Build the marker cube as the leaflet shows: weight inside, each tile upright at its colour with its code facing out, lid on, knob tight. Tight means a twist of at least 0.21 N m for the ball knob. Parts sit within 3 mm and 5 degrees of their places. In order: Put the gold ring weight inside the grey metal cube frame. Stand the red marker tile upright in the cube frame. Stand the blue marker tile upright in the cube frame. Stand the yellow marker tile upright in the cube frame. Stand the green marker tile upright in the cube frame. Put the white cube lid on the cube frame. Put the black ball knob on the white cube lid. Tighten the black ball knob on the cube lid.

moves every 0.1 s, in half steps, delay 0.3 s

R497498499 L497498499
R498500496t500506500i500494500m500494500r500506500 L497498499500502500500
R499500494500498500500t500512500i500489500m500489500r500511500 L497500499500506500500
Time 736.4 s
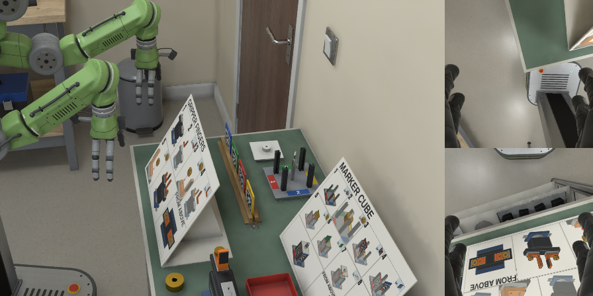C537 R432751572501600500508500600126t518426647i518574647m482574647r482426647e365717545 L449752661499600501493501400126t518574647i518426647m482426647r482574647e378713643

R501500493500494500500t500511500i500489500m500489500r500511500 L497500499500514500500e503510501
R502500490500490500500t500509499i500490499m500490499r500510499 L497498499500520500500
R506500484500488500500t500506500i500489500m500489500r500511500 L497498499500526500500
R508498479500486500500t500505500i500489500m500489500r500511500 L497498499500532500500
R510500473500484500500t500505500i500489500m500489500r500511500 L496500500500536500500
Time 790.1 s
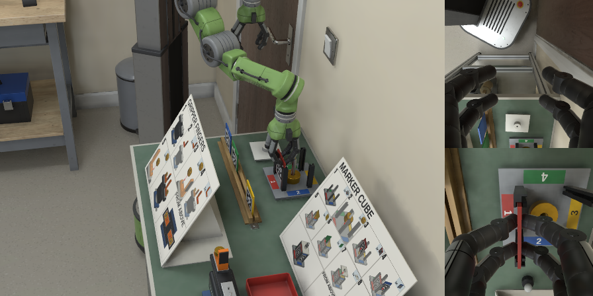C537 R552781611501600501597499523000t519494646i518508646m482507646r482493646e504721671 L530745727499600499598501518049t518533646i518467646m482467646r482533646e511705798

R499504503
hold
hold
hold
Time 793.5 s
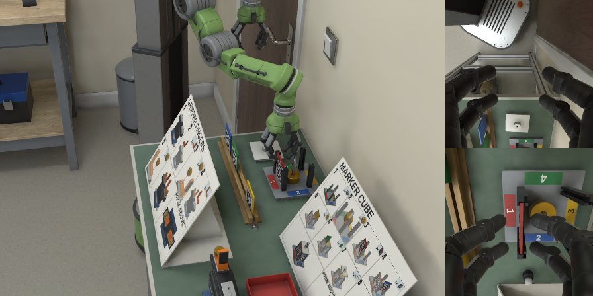C537 R549773614502600501597498523026t519479646i518521647m482521647r482479647e501722675 L530745726499600499598501518049t518533646i518467646m482467646r482533646e511706798

R455500545499500503500
R457500546
R457500546
R458502544
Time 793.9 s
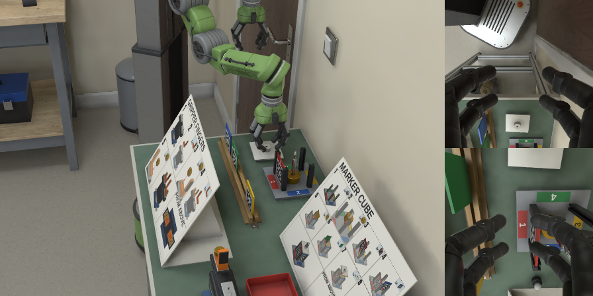C537 R540772622502600500597498523026t519479646i518521647m482521647r482479647e493724684 L530745727499600499598501518049t518533646i518467646m482467646r482533646e511706798

R458504544501502502500
R458502544
R458500544
R458502544
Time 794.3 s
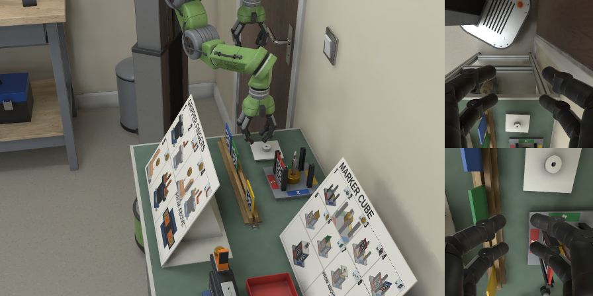C537 R532772631501600500597499523026t519479646i518521647m482521647r482479647e486725694 L530745727499600499598501518049t518533646i518467646m482467646r482533646e511706798

R459504545
R461504544500502500500
R464506541
R468510535
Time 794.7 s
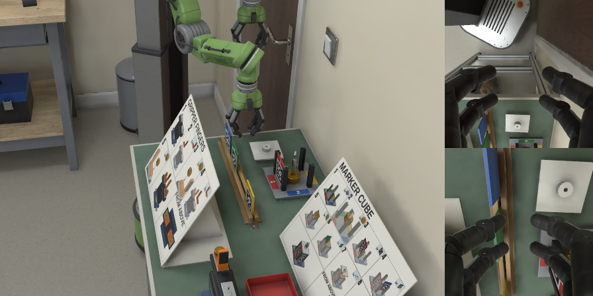C537 R523773640501600500598500522026t519479646i518521647m482521647r482479647e479725704 L530745727499600499598501518049t518533646i518467646m482467646r482533646e511706798

R474512530
R481512522
R500500500500500500500
hold
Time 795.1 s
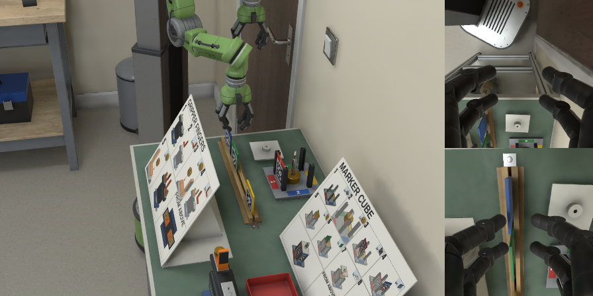C537 R516775649501600499598499521026t519479646i518521647m482521647r482479647e473725713 L530745727499600499598501518049t518533646i518467646m482467646r482533646e511706798

hold
hold
hold
hold
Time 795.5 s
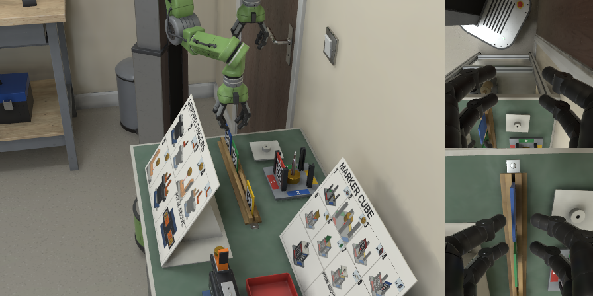C537 R515775649501600499598499521026t519479646i518521647m482521647r482479647e473725713 L530745727499600499598501518049t518533646i518467646m482467646r482533646e511706798

R497500503
R495502504
R494508505
R494512505
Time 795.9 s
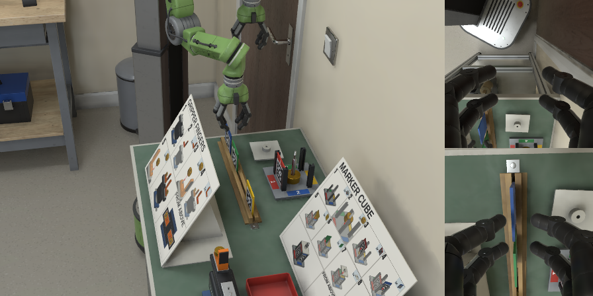C537 R515775649501600499598499521026t519479646i518521647m482521647r482479647e473725713 L530745727499600499598501518049t518533646i518467646m482467646r482533646e511706798

R494514505
R492514506
R494514505
R496514506
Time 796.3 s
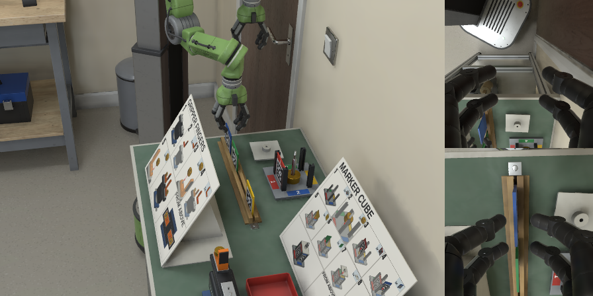C537 R514777650501600500598499521026t519479646i518521647m482521647r482479647e473725715 L530745727499600499598501518049t518533646i518467646m482467646r482533646e511706798

R496516506
R496516506
R499516503e496512502 Le500498500
R500516504
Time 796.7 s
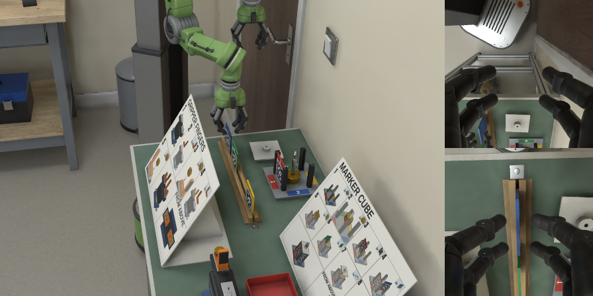C537 R513781651501600500598499521026t519479646i518521647m482521647r482479647e472725717 L530745727499600499598501518049t518533646i518467646m482467646r482533646e511706798

R499510503
R499506503
hold
hold
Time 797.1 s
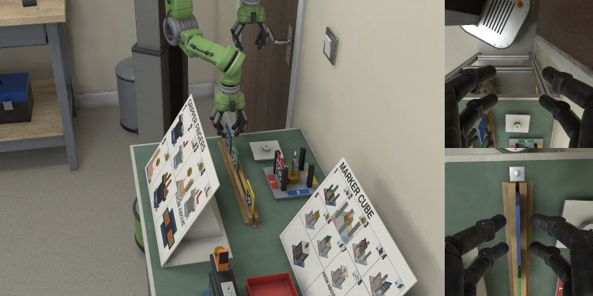C537 R513784652501600499598499521026t519479646i518521647m482521647r482479647e471727717 L530745727499600499598501518049t518533646i518467646m482467646r482533646e511706798

hold
hold
hold
R500502500
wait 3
Rt500504500i500495500m500495500r500505500
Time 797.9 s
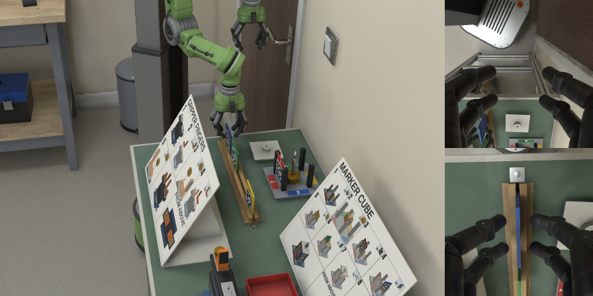C537 R513785652501600499598499521026t519479646i518521647m482521647r482479647e471727717 L530745727499600499598501518049t518533646i518467646m482467646r482533646e511706798

hold
Rt500504500i500495500m500495500r500505500
Rt500504500i500495500m500495500r500505500
Rt500504500i500495500m500495500r500505500
Rt500504500i500495500m500495500r500505500
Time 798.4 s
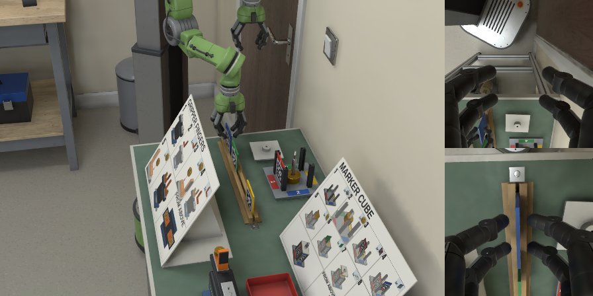C537 R513785652501600499598499521018t519483646i518516647m482516647r482484647e471727717 L530745727499600499598501518049t518533646i518467646m482467646r482533646e511706798

Rt500504500i500495500m500494500r500505500
Rt500504500i500495500m500494500r500505500
Rt500504500i500494500m500494500r500505500
Rt500504501i500495500m500499500r500501500
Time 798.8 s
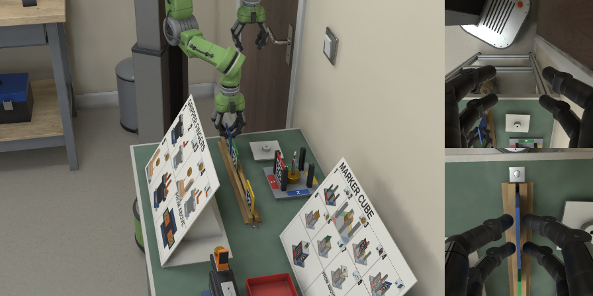C537 R513785652501600499598499521007t519488646i518511647m482510647r482489647e471727717 L530745727499600499598501518049t518533646i518467646m482467646r482533646e511706798

Rt500501500i500497499m500497499r500503499
Rt500508496i500486493m500485493r500515493
Rt500516490i500475485m500473485r500527485
Rt500522487i500469480m500467479r500533479
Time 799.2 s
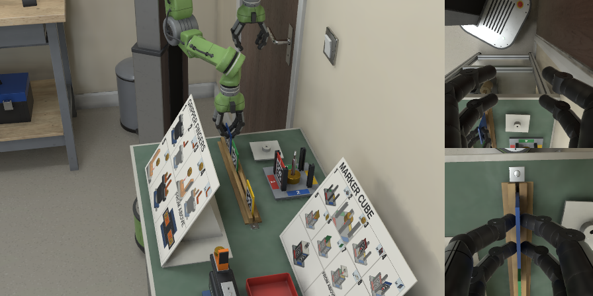C537 R513784652501600499598499521001t519491648i518508648m482508648r482491648e471727717 L530745727499600499598501518049t518533646i518467646m482467646r482533646e511706798

Rm500468479r500532480
R500496500
R498492501t500520489
R499488503m500469480
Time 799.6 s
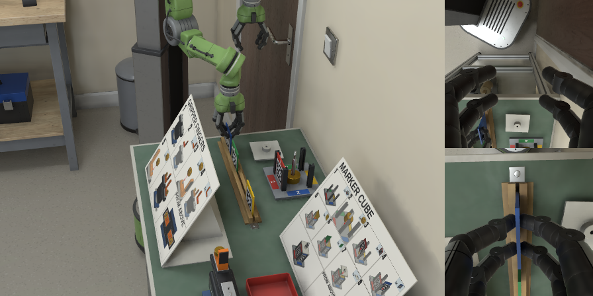C537 R513785652501600499598499521000t519492646i518506646m482506647r482493647e471727717 L530745727499600499598501518049t518533646i518467646m482467646r482533646e511706798

R499484503
R498480501
R497476499
R501472497
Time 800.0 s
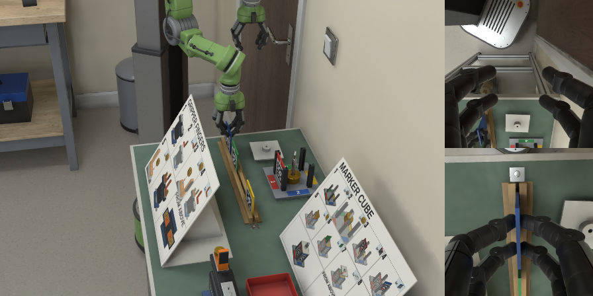C537 R513782652501600499598499521000t519492646i518506646m482506647r482493647e471727717 L530745727499600499598501518049t518533646i518467646m482467646r482533646e511706798

R508468498501502502500
R516464497
R526464495
R532464488500498500500
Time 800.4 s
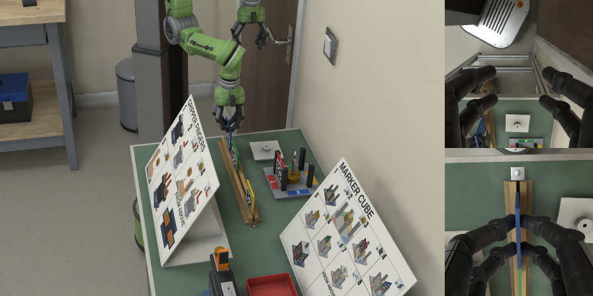C537 R513777652501600499598500520000t519492646i518506646m482506647r482493647e472726716 L530745727499600499598501518049t518533646i518467646m482467646r482533646e511706798

R534464482
R532464474500494500500
R531468468500486500500
R532472465500478500500
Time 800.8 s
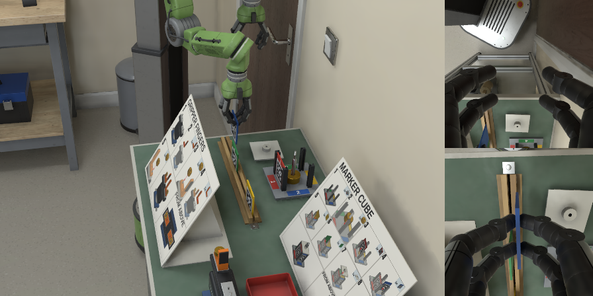C537 R519769649500600499598500521000t519492646i518506646m482506647r482493647e475725710 L530745727499600499598501518049t518533646i518467646m482467646r482533646e511706798

R533474463500470500500
R532476461500466500500
R534478460499466498500
R532480459499466498500
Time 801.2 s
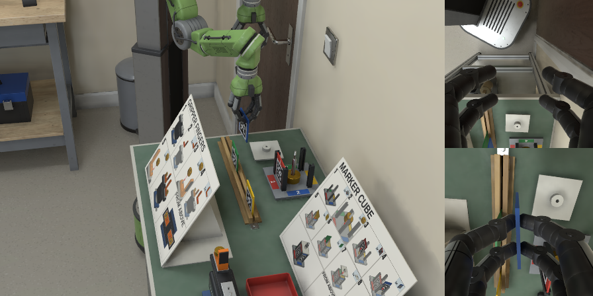C537 R526763642500600500593500536000t519492646i518506646m482506647r482493647e482722700 L530745727499600499598501518049t518533646i518467646m482467646r482533646e511706798

R529482458499466498500
R525482455500466500500
R525484455498466501500
R527486454497466499500
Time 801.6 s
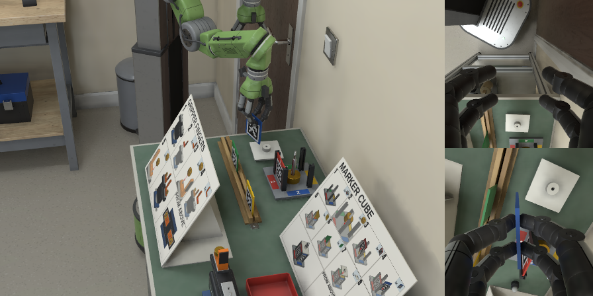C537 R533759633501600500582500558000t519492646i518506646m482506647r482493647e488719691 L530745727499600499598501518049t518533646i518467646m482467646r482533646e511706798

R527488454499466498500
R527490454499466498500
R531492457499466498500
R531496457497466499500
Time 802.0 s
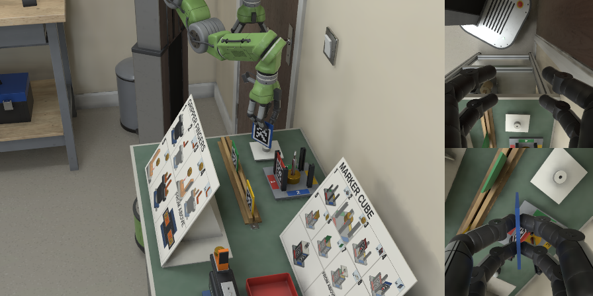C537 R539756622500600500564500577000t519492646i518506646m482506647r482493647e495715682 L530745727499600499598501518049t518533646i518467646m482467646r482533646e511706798

R533496456497466499500
R533498456497466499500
R534498455499466498500
R534500460499466498500
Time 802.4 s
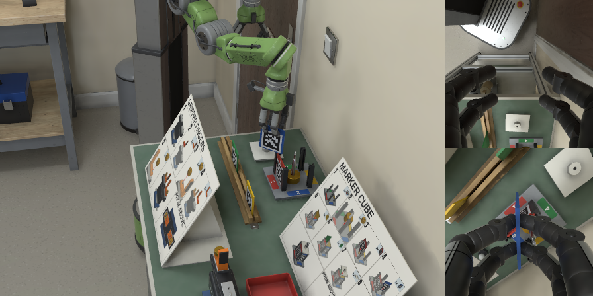C537 R546756613500600500543500590000t519492646i518506646m482506647r482493647e502712673 L530745727499600499598501518049t518533646i518467646m482467646r482533646e511706798

R536502468497466499500
R536504479497466499500
R537504489497466499500
R532506498499466498500
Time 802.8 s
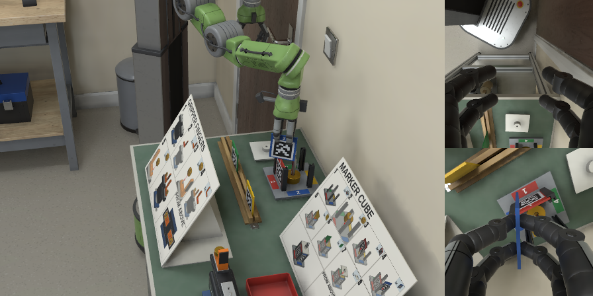C537 R553756604500600501519499598000t519492646i518506646m482506647r482493647e508708664 L530745726499600499598501518049t518533646i518467646m482467646r482533646e511706798

R527506505499466498500
R521506508499470498500
R518504509499474498500
R511504510498482501500
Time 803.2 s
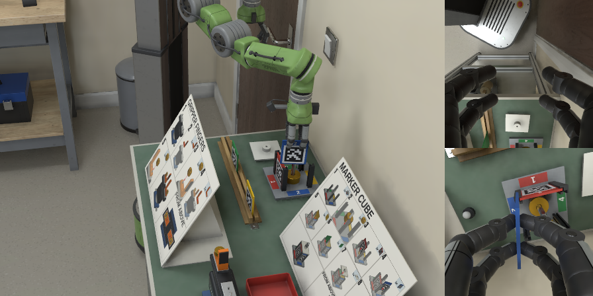C537 R561758602500600501494499600000t519492646i518506646m482506647r482493647e513706661 L530745727499600499598501518049t518533646i518467646m482467646r482533646e511706798

R508502507498490501500
R505500506
hold
hold
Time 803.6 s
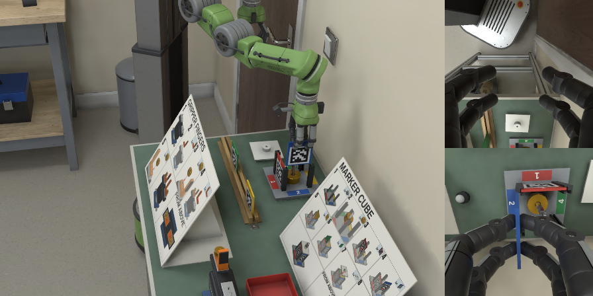C537 R564759603500600500480500598000t519492646i518506646m482506647r482493647e514706662 L530745727499600499598501518049t518533646i518467646m482467646r482533646e511706798

hold
Ri500471482
hold
R497496503
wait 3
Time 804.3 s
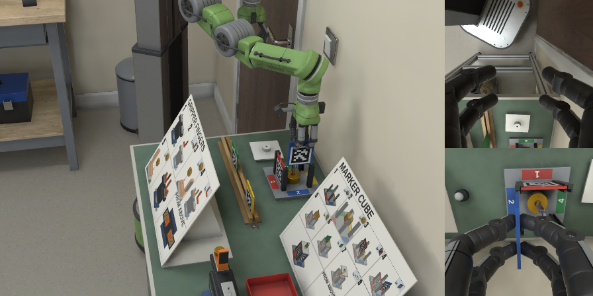C537 R564759604500600500480500598000t519492646i518506646m482506647r482493647e514706662 L530745726499600499598501518049t518533646i518467646m482467646r482533646e511706798

R499500503
R500504504502500499500
R500506504
R499504503502498499500
R499504503502498499500
R499504503502500499500
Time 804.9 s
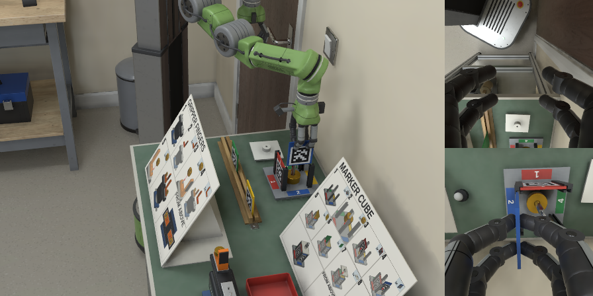C537 R564760604501600501480499598000t519492646i518506646m482506647r482493647e514706662 L530745727499600499598501518049t518533646i518467646m482467646r482533646e511706798

hold
hold
hold
hold
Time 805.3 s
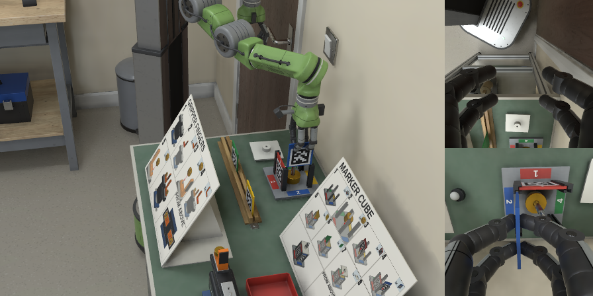C537 R564761604501600502479498598000t519492646i518506646m482506647r482493647e514706661 L530745726499600499598501518049t518533646i518467646m482467646r482533646e511706798

R499500503
R499502503
R499504503
R499502503
R499502503
R497504503
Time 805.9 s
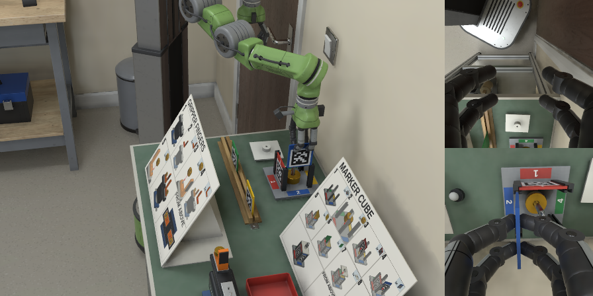C537 R564762604501600502479498598000t519492646i518506646m482506647r482493647e514707661 L530745727499600499598501518049t518533646i518467646m482467646r482533646e511706798

R497506503
R497508503
R497508503
R497508503
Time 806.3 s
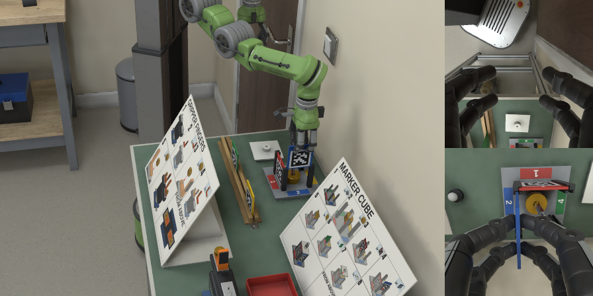C537 R564764604501600502479498598000t519492646i518506646m482506647r482493647e514707661 L530745727499600499598501518049t518533646i518467646m482467646r482533646e511706798

R498508501
R498508501
R499508503
hold
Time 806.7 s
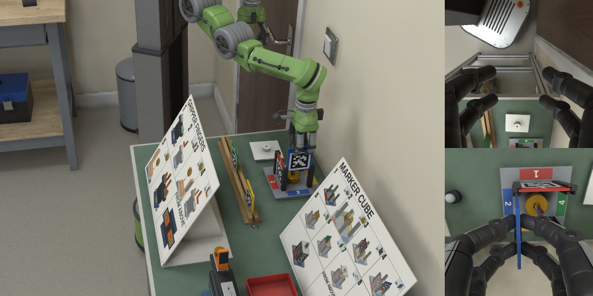C537 R564766604501600502479498598000t519492646i518506646m482506647r482493646e514708662 L530745727499600499598501518049t518533646i518467646m482467646r482533646e511706798

R499500503
R499498503
hold
hold
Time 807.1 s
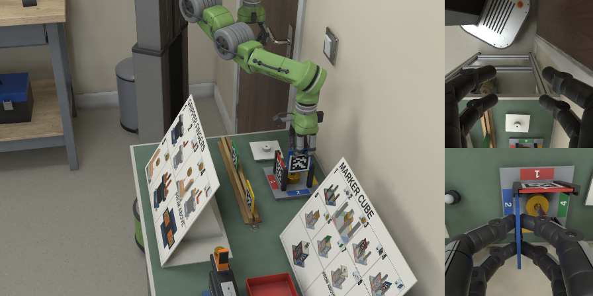C537 R564767604501600502479498598000t519492646i518506646m482506647r482493646e514709662 L530745726499600499598501518049t518533646i518467646m482467646r482533646e511706798

R499500503
R499502503
R499506503
R499510503
R498514501
R496516502
R498518501
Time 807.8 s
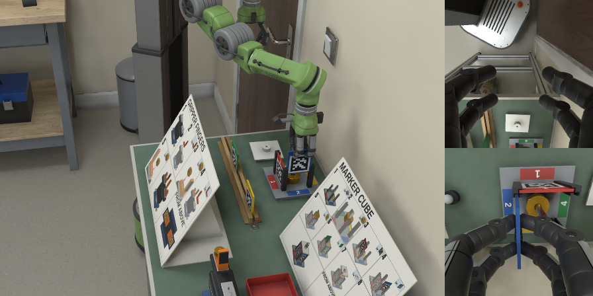C537 R564769604501600502479498598000t519492646i518506646m482506647r482493646e514709662 L530745727499600499598501518049t518533646i518467646m482467646r482533646e511706798

R499520503
R497522503
R497522503
R497520503
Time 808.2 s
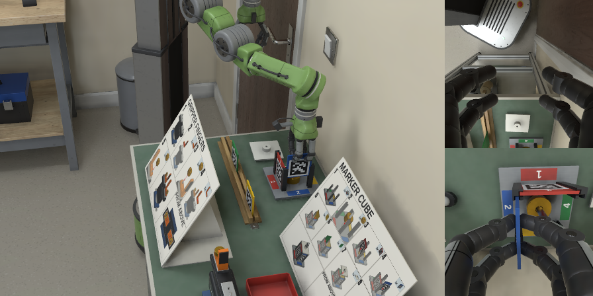C537 R564773604501600502479498598000t519492646i518506646m482506647r482493646e514710661 L530745727499600499598501518049t518533646i518467646m482467646r482533646e511706798

R499520503
R499520503
R499518503
R499516503
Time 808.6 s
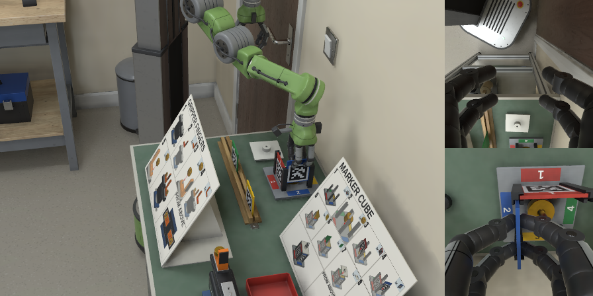C537 R564778604501600502479498598000t519492646i518506646m482506647r482493646e514712662 L530745726499600499598501518049t518533646i518467646m482467646r482533646e511706798

R499512503
R499508503
R499504503
hold
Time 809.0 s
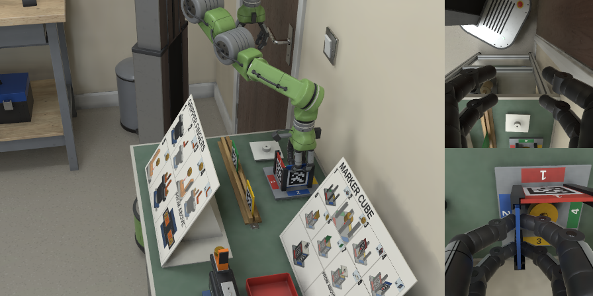C537 R564782604501600502479498598000t519492646i518506646m482506647r482493646e514713661 L530745726499600499598501518049t518533646i518467646m482467646r482533646e511706798

hold
hold
Rt500510495i500485493m500483492r500517492
Rt500499500i500499500m500499500r500501500
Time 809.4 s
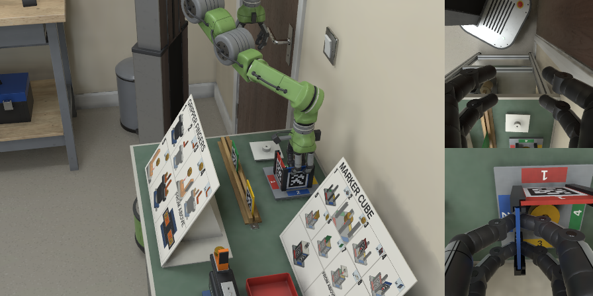C537 R564783604501600502479498598000t519492646i518506646m482506647r482492647e514713661 L530745727499600499598501518049t518533646i518467646m482467646r482533646e511706798

Ri500501500m500501500r500499500
Rt500499500i500501500m500501500r500499500
Rt500499499i500502499m500501499r500499499
Rt500498499i500502499m500502499r500498499
Rt500491500i500510499m500511499r500491499
Rt500489501i500512500m500513500r500489500
Rt500493501m500510500
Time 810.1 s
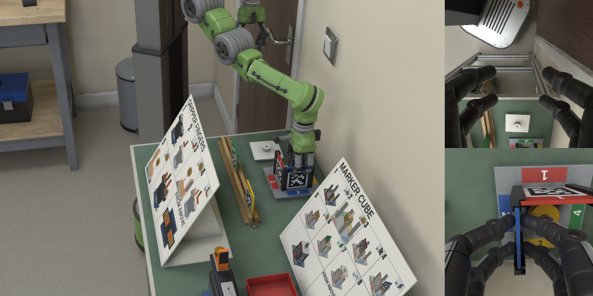C537 R564783604501600502479498598004t519489645i518509646m482509647r482489647e514713661 L530745727499600499598501518049t518533646i518467646m482467646r482533646e511706798

hold
Rt500499500r500499500
hold
hold
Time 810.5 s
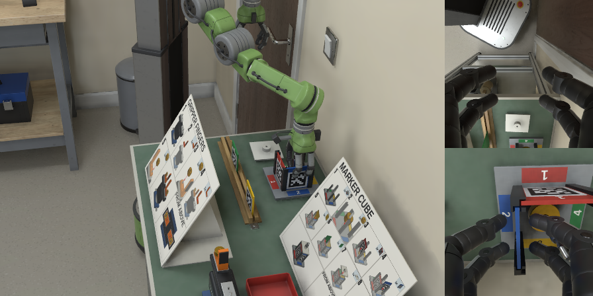C537 R564783604501600502479498598025t519480647i518521646m482521646r482479647e514713661 L530745727499600499598501518049t518533646i518467646m482467646r482533646e511706798

hold
R499496503
R499492503
R499486503
R497482503
R497478503
R498474501
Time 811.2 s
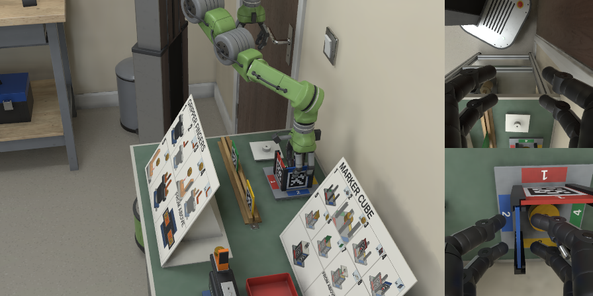C537 R564782604501600502479498598026t519479646i518521646m482521646r482479647e514713661 L530745726499600499598501518049t518533646i518467646m482467646r482533646e511706798

R497468499500504500500
R496466495500508500500
R488468488500518500500
R482474480500528500500
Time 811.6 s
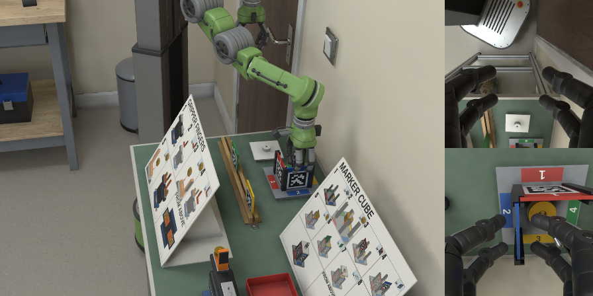C537 R564778604501600502479498598026t519479646i518521646m482521646r482479647e514712662 L530745727499600499598501518049t518533646i518467646m482467646r482533646e511706798

R475484474500534500500
R470494472500536500500
R466500474500538500500
R466498474498538501500
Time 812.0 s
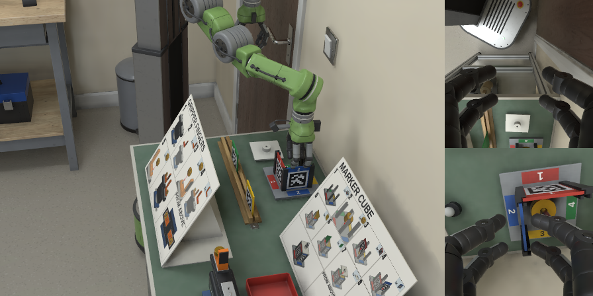C537 R561772600502600502495498600026t519479646i518521646m482521646r482479647e513710660 L530745727499600499598501518049t518533646i518467646m482467646r482533646e511706798

R465498477499538503500
R464498479498536501500
R462498480500536500500
R463500482500536500500
